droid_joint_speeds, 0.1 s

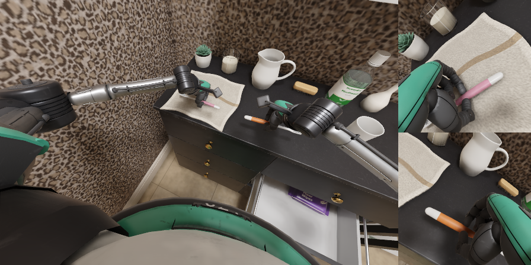R joints 32 50 -49 127 23 -77 70, 440 -128 919, 4 16 -99, 99 -12 2, 2, tips 18 34 107, 19 56 108, 6 44 68, -10 42 60, -21 40 55. L joints 60 43 -78 99 35 -57 53, 537 117 861, 1 1 -100, -98 21 -1, 3, tips 18 -33 107, 19 -57 108, 7 -45 63, -10 -43 56, -22 -41 51. Torso joints 311. Base. Head 14 55. Camera 95 17 1352, 50 14 -85, 24 -97 -1

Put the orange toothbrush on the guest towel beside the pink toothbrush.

[0.00, 0.00, 0.00, 0.00, 0.00, 0.00, 0.00, 1.00, 0.000, 0.000, 0.000, 0.000, 0.000, 0.000, 0.000, 0.000, 0.000, 0.000, 0.000, 0.000, 0.000, 0.000, 0.000, 0.00, 0.00, 0.00, 0.00, 0.00, 0.00, 0.00, 0.94, 0.003, 0.013, 0.001, 0.000, -0.013, -0.002, 0.000, 0.000, 0.000, 0.000, 0.000, 0.000, 0.000, 0.000, 0.000, 0.000, 0.000, 0.000, 0.00, 0.00, 0.00]
